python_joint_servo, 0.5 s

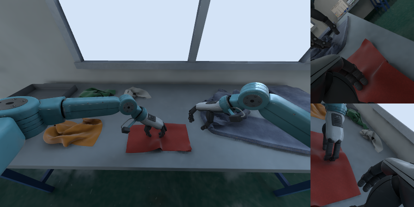R joints 66 57 -48 116 79 -69 13, 501 -192 94, -12 13 -98, 77 64 0, 42, tips 15 19 124, 21 75 125, 4 75 125. L joints 97 27 -100 95 101 -42 -29, 492 -2 16, 0 -3 -100, -3 100 -3, 36, tips 14 -19 124, 21 -70 125, 4 -70 125. Torso joints 205. Base. Head 0 40. Camera 197 0 468, 77 0 -64, 0 -100 0
right.servo_j([1.151, 0.994, -0.831, 2.017, 1.376, -1.206, 0.230])
right.gripper.move(0.042)
right.move_thumb(0.015, 0.019, 0.124)
right.move_index(0.021, 0.075, 0.125)
right.move_middle(0.004, 0.075, 0.125)
left.servo_j([1.686, 0.472, -1.737, 1.654, 1.764, -0.742, -0.502])
left.gripper.move(0.036)
left.move_thumb(0.014, -0.019, 0.124)
left.move_index(0.021, -0.070, 0.125)
left.move_middle(0.004, -0.070, 0.125)
torso.move(0.205)
base.move(0.000, 0.000, 0.000)
head.move(0.000, 0.699)

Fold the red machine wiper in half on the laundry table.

right.servo_j([1.151, 0.995, -0.831, 2.018, 1.377, -1.206, 0.230])
right.move_thumb(0.015, 0.018, 0.124)
left.servo_j([1.707, 0.463, -1.726, 1.656, 1.776, -0.769, -0.482])
left.gripper.move(0.067)
left.move_thumb(0.016, -0.002, 0.123)
left.move_index(0.021, -0.083, 0.125)
left.move_middle(0.004, -0.084, 0.125)
